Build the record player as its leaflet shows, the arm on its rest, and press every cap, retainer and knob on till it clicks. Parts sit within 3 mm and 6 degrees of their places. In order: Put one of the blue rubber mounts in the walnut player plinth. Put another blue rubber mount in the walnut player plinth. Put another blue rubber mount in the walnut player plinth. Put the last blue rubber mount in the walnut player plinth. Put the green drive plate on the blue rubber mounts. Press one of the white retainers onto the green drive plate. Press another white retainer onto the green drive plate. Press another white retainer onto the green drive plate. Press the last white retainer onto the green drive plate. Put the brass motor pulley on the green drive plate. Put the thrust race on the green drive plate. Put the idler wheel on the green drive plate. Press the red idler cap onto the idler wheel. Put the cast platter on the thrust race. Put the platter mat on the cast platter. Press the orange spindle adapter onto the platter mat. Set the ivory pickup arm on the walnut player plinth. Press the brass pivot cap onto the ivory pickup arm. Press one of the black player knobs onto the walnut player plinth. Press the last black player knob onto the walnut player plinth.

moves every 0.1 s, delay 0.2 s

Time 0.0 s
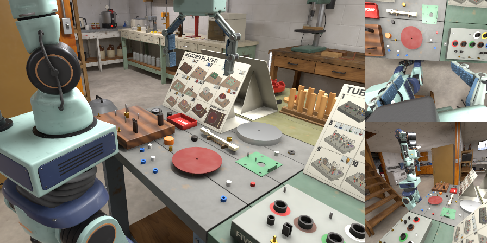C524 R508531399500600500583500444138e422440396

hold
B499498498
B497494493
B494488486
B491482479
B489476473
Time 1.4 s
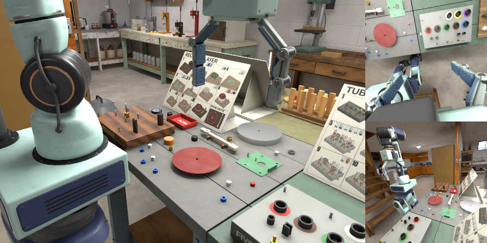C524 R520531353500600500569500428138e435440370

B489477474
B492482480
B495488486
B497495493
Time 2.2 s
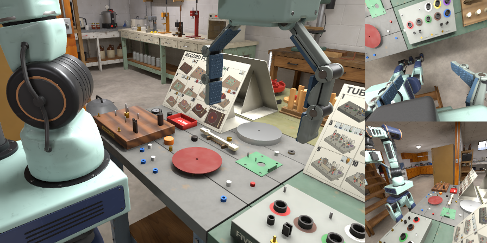C524 R522531330500600500561500421138e440440353

hold
R500497501
R500498502
R500514507500501500500
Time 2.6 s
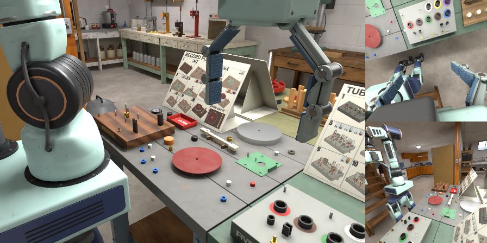C524 R522531330500600500561500421138e440440354

R500533513500502500500
R500543521500504500500
R499545528500506501500
R497540533500508501500
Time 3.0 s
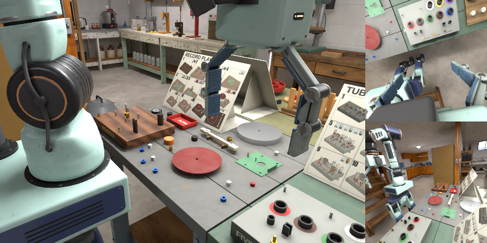C524 R522540334500600500559500419138e441440354

R496537537500510500493
R494534539500511500500
R493530540500512500470
R492526539500512500500
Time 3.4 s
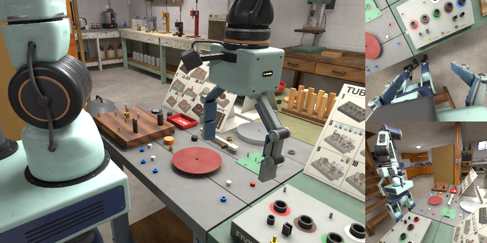C524 R520558349499600499547500412135e448440355

R490523539501512500462
R488521539501512500500
R486520539501512500466
R485518539501512500500
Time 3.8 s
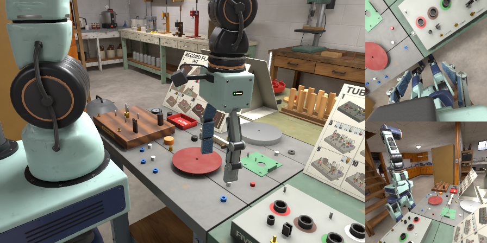C524 R516569366498600499530500405089e453440358

R484516538500512500461
R482516539500513500500
R481516539501513499471
R480515539501513499500
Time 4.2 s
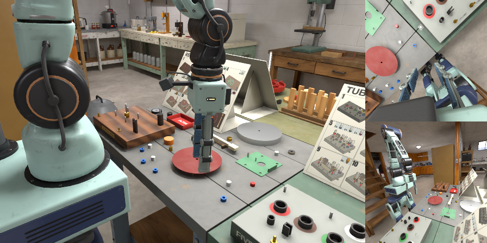C524 R510576381498600499515499401054e458441362

R479515540501514500500
R478515543501515500500
R476516545501515500500
R474515545501515500500
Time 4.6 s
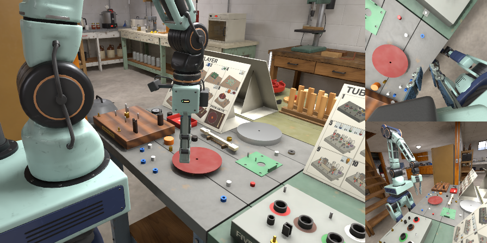C524 R501583398499600499494499400025e462442368

R474515544501515500500
R474515545501515500500
R474515544501515500500
R474515544501515499500
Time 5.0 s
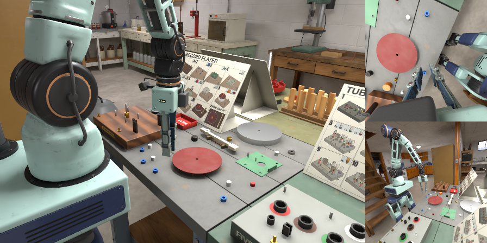C524 R488591420499600499469499405025e466445380

R473514544501515500500
R473514544501515500500
R474514543501515500500
R474514541501514500500
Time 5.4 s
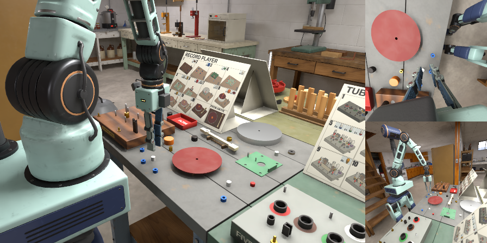C524 R476598439500600499448499414025e463451396

R476513537501513500500e487516527
R483509526501510500500e491511518
R490505516501506500500e495507510
R496501508
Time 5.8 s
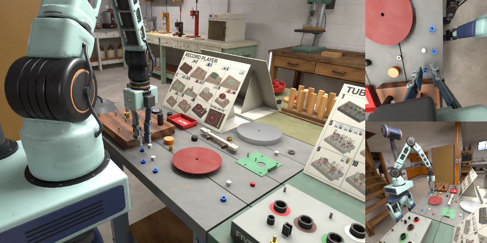C524 R465604456500600499432499427025e456458410

hold
hold
hold
hold
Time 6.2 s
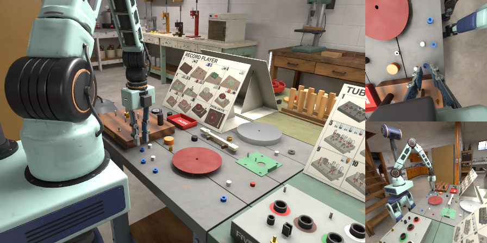C524 R463604459500600500429500429025e455460413

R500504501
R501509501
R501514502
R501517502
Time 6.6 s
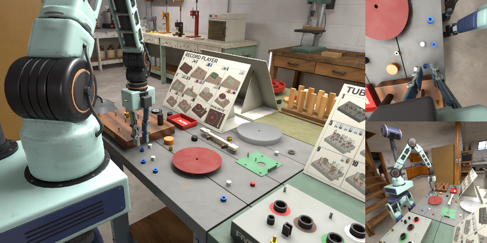C524 R463605459500600500430500429025e455460413

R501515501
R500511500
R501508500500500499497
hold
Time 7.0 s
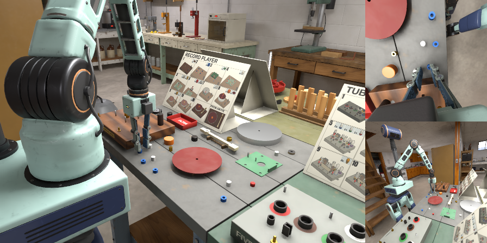C524 R463611459500600500430500429025e456464418

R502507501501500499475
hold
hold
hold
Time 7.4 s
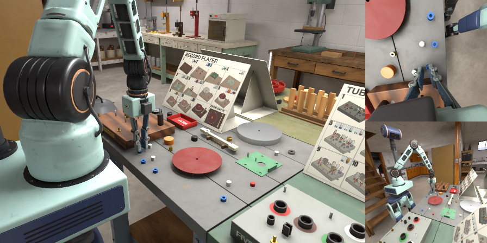C524 R463611458499600499430499429013e456464418

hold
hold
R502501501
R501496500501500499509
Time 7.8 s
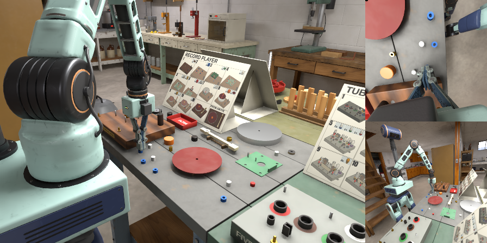C524 R463611459500600499430499429000e456465418

R498490498
R497484497500500500531
R498485497
R499488498
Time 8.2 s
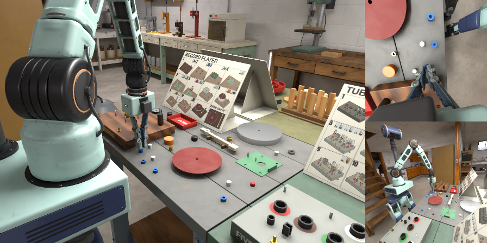C524 R463608458500600500430500429013e455463416

R499493498
hold
hold
hold
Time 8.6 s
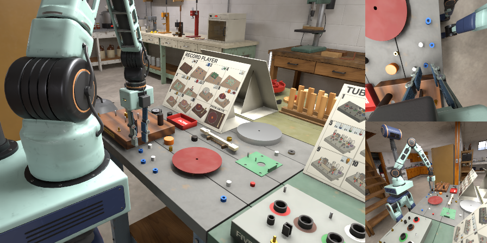C524 R462604457500600500430500429031e454459412

hold
R501505500
R501509500
R501514500
R501517500
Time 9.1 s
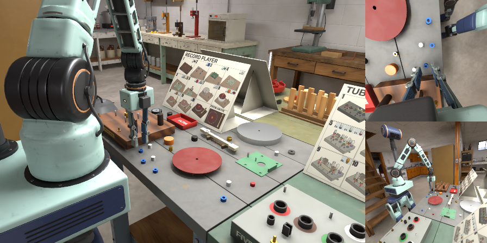C524 R462605457500600500430500429031e454460413

R501516500
R500511500
R500505500
hold
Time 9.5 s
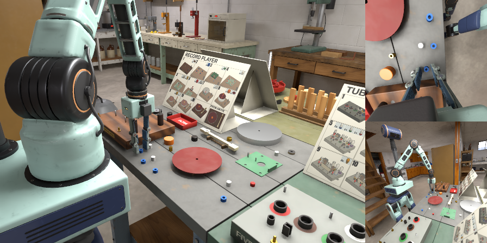C524 R463611458500600500430500429031e455464418

hold
R500500500500500500495
hold
hold
hold
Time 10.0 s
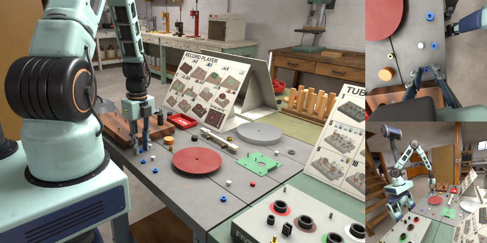C524 R463613458500600500430500429028e455465418

R500500500500500500474
hold
hold
hold
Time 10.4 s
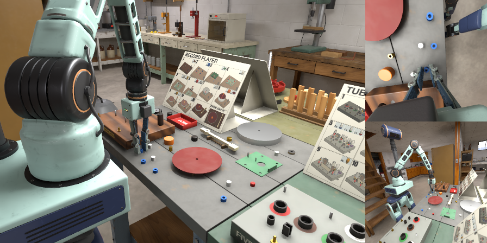C524 R463613458500600500430500429016e455465419

hold
hold
R500493500
R499484500
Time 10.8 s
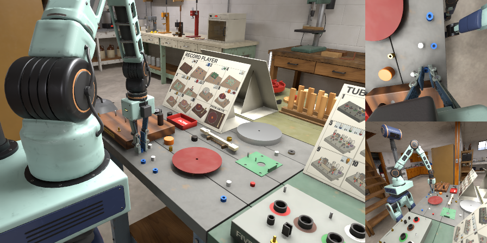C524 R463613458500600500430500429015e455465418

R499471502500498500500
R498461505500495500500
R496455514500488500500e499481475
R493457524499480500500
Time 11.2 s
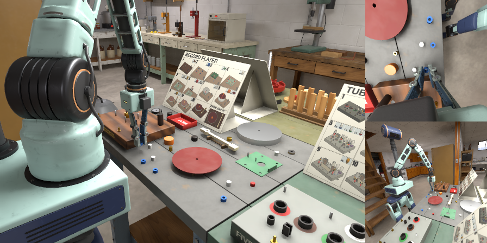C524 R462603458500600500431500427015e454460414

R490463534499474500500
R487469542500469500500
R486477546500467500500
R485483549500466500500
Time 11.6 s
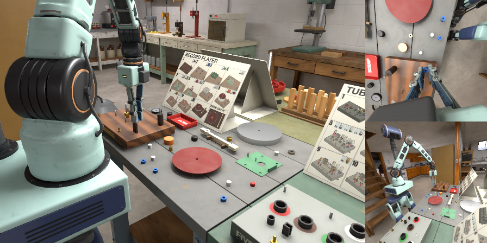C524 R459585469500600500458500409015e454455406

R484490551500466500500
R484494552501466500500
R484499552501467501500
R484502552501468501500
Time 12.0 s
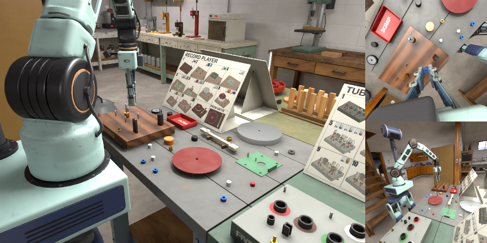C524 R452579488501600499501499400015e455461415

R485508550501472500500
R484512550501476500500
R486518545501484500500
R488522538501491500500
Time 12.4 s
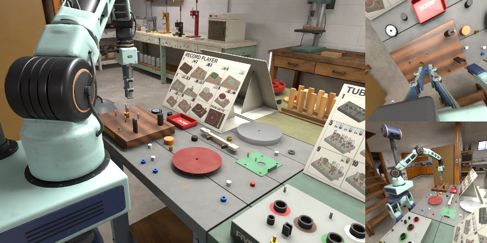C524 R445579510500600499547499412015e454478430

R492520526
R495515514
R498507506
hold
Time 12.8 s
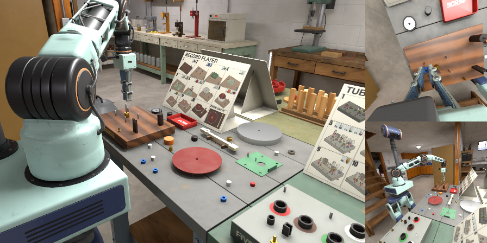C524 R440588527501600499561498421015e449499442

R500500500501500500500
hold
hold
hold
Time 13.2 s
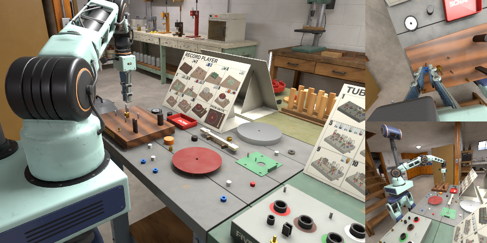C524 R439589528501600500561499421015e448501442

R500507500
R500513500
R499516500
R499516500
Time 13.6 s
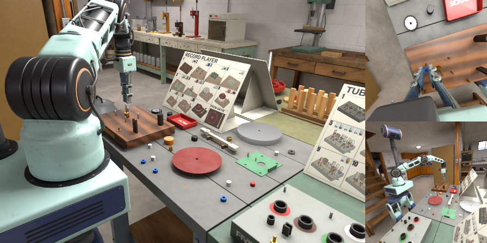C524 R440591527501600500561500421015e449501442

R500517500
R500518500
R500516500
R500513500
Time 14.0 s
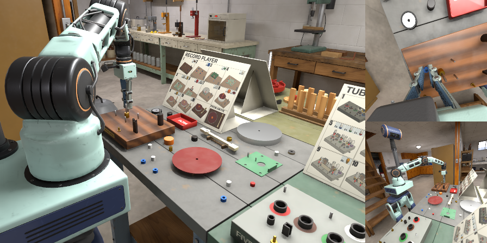C524 R439597528501600500561500421015e448505443

R500507500
hold
hold
R500501500500500500514
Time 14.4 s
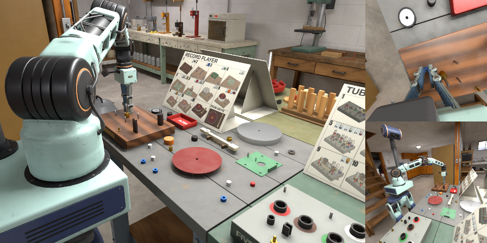C524 R439603528501600500561500421015e448507444

hold
hold
hold
R500498501
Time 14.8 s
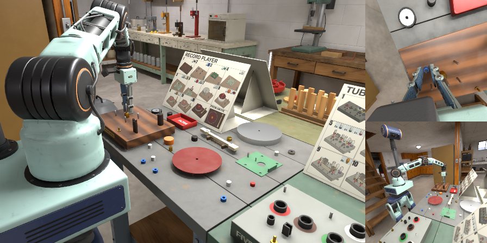C524 R439603527501600500561500421028e448507444

R500492501
R500480500
R501466497
R503460490
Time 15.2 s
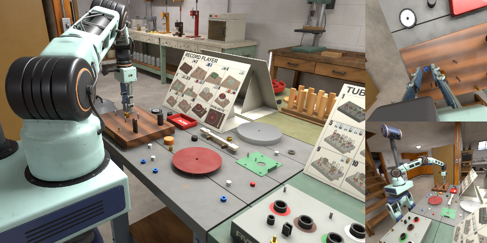C524 R439600528501600500561500421029e448506444

R506459480
R509465468e516451476
R512476459e518451470
R514486454
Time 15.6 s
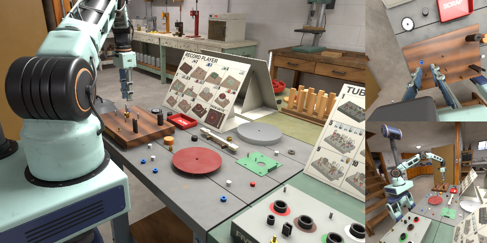C524 R441583522501600501561500421029e450492439

R515493451
R514499450
R514504451
R515507451
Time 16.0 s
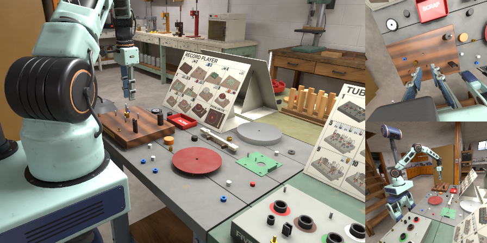C524 R448578501501600501561501421029e457471424

R515509452
R514512452
R514514452
R514516453
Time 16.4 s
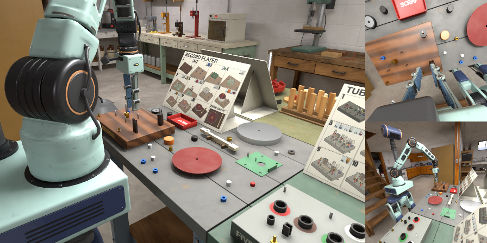C524 R454582480501600501561501421029e460460411

R513518455
R513520456
R513522457
R512525459
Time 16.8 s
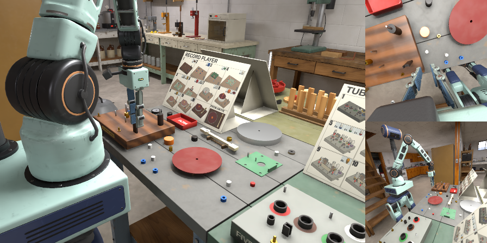C524 R461589460501600501561500421029e462454402

R511527464
R508523473
R505517483
R502510493
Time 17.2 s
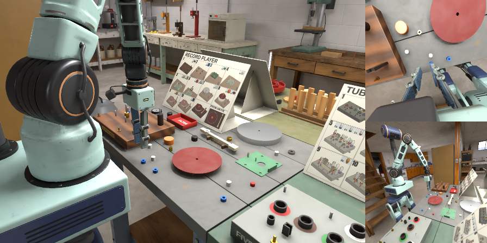C524 R466600443500600500561500421029e465453400

hold
hold
hold
R500500500
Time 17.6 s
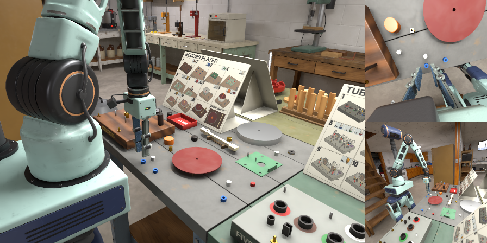C524 R467604440501600500561500421029e466455403

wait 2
R500504499
R500509499
R500514500
R500517500
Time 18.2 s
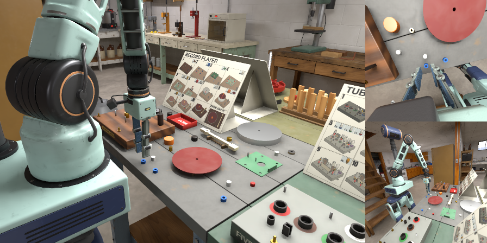C524 R467605440501600500561500421029e466455403

R500515500
R500510500
R500505500
hold
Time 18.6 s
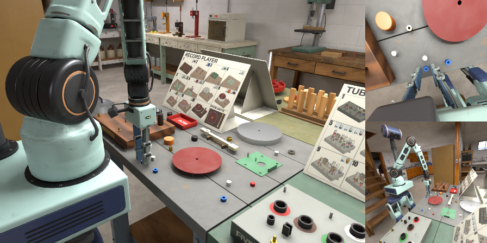C524 R467611440501600500561500421029e466459409

hold
R500500500500500500497
hold
R500500500500500501473
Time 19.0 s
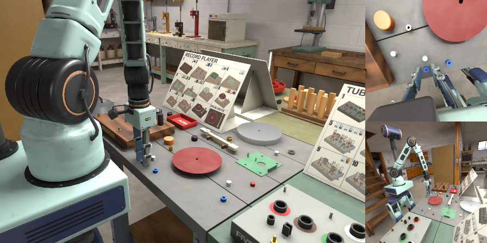C524 R467613440501600500561500421029e466460410

hold
R501500500500500500500
R500500500
hold
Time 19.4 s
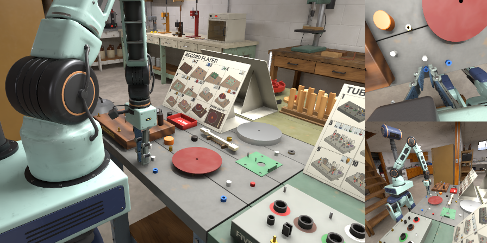C524 R467613440500600500561500421015e467460410

hold
hold
R500493500
R499484503
R495474511
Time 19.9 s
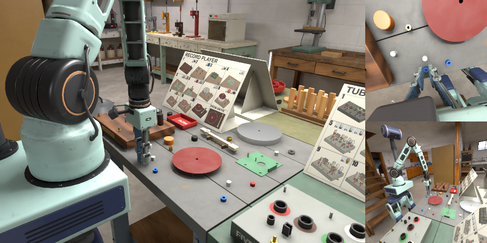C524 R467612440500600500561500421015e467460410

R490468522
R484468533
R480471540
R479476544e494503507
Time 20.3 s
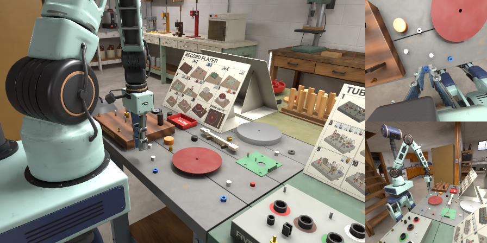C524 R465602445500600500561500421015e464455403

R478480545e495506513
R478483546e493509517
R477484548e492512520
R476487549e492515522
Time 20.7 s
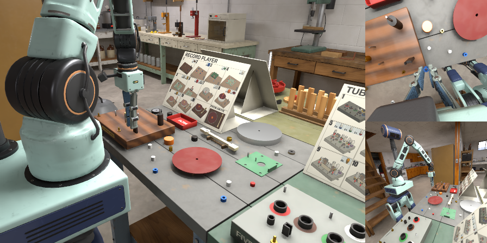C524 R455591463500600499561499421015e461455405

R476489549e491518525
R476491549e490521526
R476494549e489525528
R477498549
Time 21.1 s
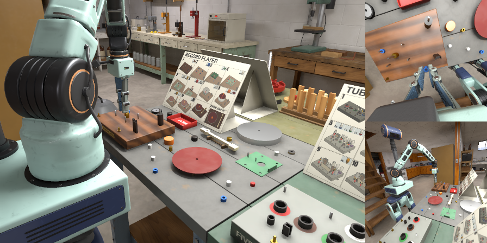C524 R445584484500600499561499421015e457462415

R477502549
R478508545
R480514540
R487515528
